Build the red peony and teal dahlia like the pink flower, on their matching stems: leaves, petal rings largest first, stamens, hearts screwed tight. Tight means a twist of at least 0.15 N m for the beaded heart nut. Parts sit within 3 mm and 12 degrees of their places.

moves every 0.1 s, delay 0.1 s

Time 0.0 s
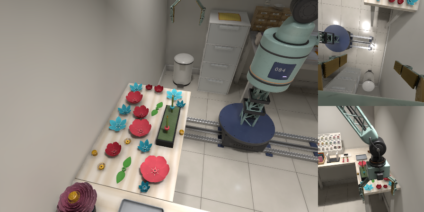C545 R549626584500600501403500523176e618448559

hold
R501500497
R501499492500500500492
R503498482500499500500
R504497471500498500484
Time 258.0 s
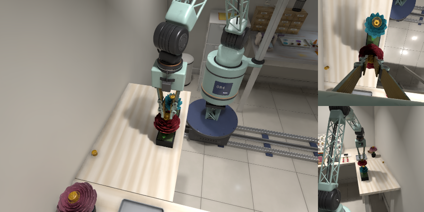C545 R512651392499600500598501478024e570499470

hold
hold
hold
hold
R500500500500499499500
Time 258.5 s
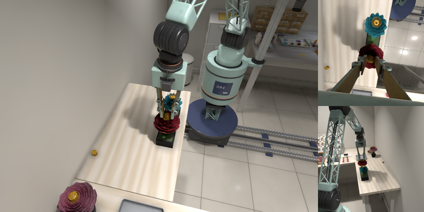C545 R512651392499600500598501478034e570499471

R500500501500492499500
R500501501500481500500
R501500500500471500500
R500500499500464500500
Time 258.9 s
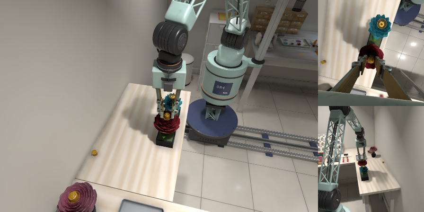C545 R513651392500600500600500505034e570499471

R500500500500461500500
R500500500500460500500
R500499500500460500500
R500499500500460500500
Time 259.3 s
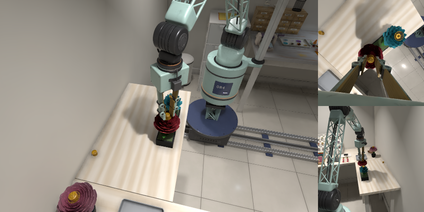C545 R513651392500600500579500561034e570499471

R500500500500460500500
R500501500500460500500
R500501500500461500500
R500500501500461500500
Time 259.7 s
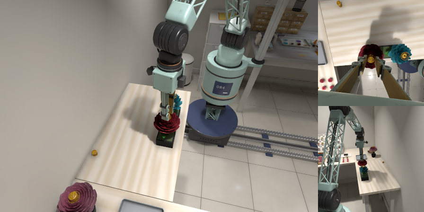C545 R513651393500600500530500596034e570499471

R500499501500460500500
R500499500500460500500
R500500499500461500500
R500501499500460500500
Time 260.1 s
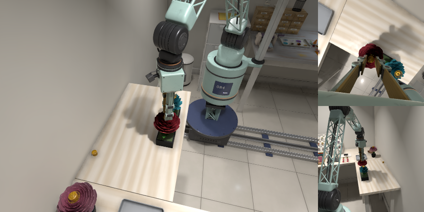C545 R513651393501600500469500595034e570498471

R500500500500460500500
R500500500500461500500
R500500500500461500500
R500501500500460500500
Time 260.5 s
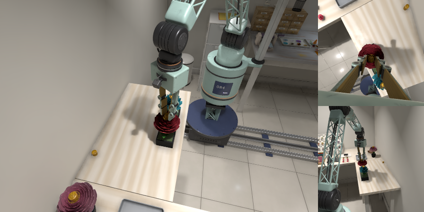C545 R513651394501600500420500560034e570499471

R500500501500460500500
R500500500500461500500
R500500500500461500500
R500500500500460500500
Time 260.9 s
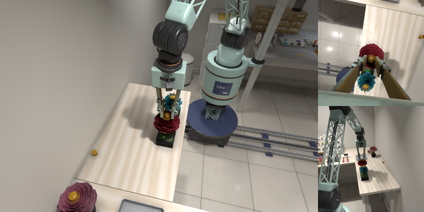C545 R512651394500600500400500503034e570499471

R499499500500460501500
R499500500500460501500
R500500500500460500500
R500500500500461500500
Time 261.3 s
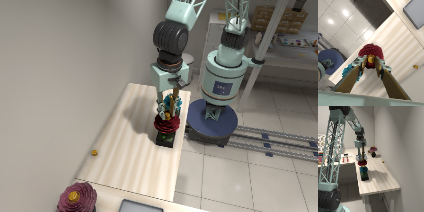C545 R512651394500600500417500445034e570499471

R501500500500461500500
R501500500500461500500
R500500499500460500500
R500500499500460500500
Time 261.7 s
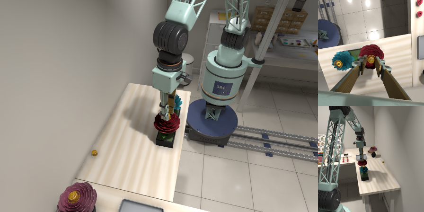C545 R512651393499600500464500407034e570499471

R500500500500461500500
R500500500500460500500
R500500500500460500500
R500500500500461500500
